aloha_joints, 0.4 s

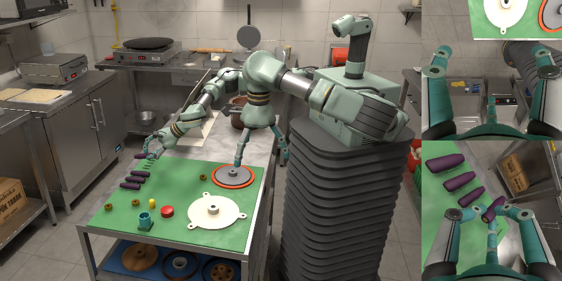R joints 93 25 -111 73 -154 68 -39, 769 -227 91, 74 -22 -64, -9 -97 23, 19, tips 0 -19 146, 12 6 143, -17 11 146. L joints 120 41 -96 91 -113 129 -84, 491 237 302, 0 0 -100, 0 -100 0, 142, tips 0 82 147, 71 -41 147, -71 -41 147. Torso joints 376. Base. Camera 823 1020 779, -22 -86 -46, -96 26 -3
[2.097, 0.710, -1.672, 1.595, -1.979, 2.257, -1.472, 1.00, 0.000, 0.082, 0.147, 0.071, -0.041, 0.147, -0.071, -0.041, 0.147, 1.620, 0.436, -1.933, 1.270, -2.692, 1.185, -0.674, 0.13, 0.000, -0.019, 0.146, 0.012, 0.006, 0.143, -0.017, 0.011, 0.146, 0.376, 0.000, 0.000, 0.000]

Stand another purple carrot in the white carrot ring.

[2.097, 0.710, -1.672, 1.595, -1.979, 2.257, -1.472, 1.00, 0.000, 0.082, 0.147, 0.071, -0.041, 0.147, -0.071, -0.041, 0.147, 1.715, 0.526, -1.783, 1.363, -2.564, 1.316, -0.512, 0.03, 0.000, -0.009, 0.141, 0.006, 0.004, 0.140, -0.005, -0.002, 0.138, 0.376, 0.000, 0.000, 0.000]
